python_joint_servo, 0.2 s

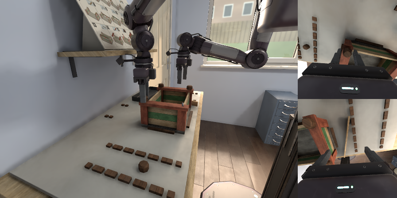R joints 3 -8 -14 105 -20 -111 33, 437 -79 153, 0 0 -100, 0 -100 0, 110. L joints 76 45 -93 85 -76 -9 144, 504 247 140, 0 0 -100, 25 -97 0, 38. Torso joints 943. Camera 250 702 323, 43 -83 -34, -89 -45 -3
right.servo_j([0.053, -0.137, -0.246, 1.829, -0.347, -1.932, 0.580])
right.gripper.move(0.110)
left.servo_j([1.318, 0.786, -1.626, 1.488, -1.322, -0.160, 2.508])
left.gripper.move(0.038)
torso.move(0.943)

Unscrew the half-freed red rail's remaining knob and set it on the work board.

right.servo_j([0.050, -0.133, -0.246, 1.823, -0.348, -1.923, 0.582])
left.servo_j([1.343, 0.780, -1.675, 1.491, -1.293, -0.146, 2.098])
torso.move(0.946)
